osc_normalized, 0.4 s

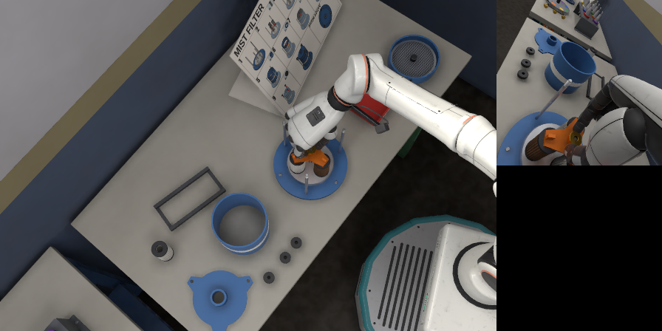R 574 -170 993, 3 -1 -100, 71 70 2, 9, tips 23 44 176, 23 86 178, 9 64 89, -15 61 79, -31 60 72. Camera 474 298 2308, 18 -27 -95, -95 -29 -9

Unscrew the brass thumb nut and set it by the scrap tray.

[0.003, 0.000, 0.002, -0.007, 0.004, 0.463, 1.00, 0.000, 0.000, 0.000, 0.000, 0.000, 0.000, 0.000, 0.000, 0.000, 0.000, 0.000, 0.000, 0.000, 0.000, 0.000]
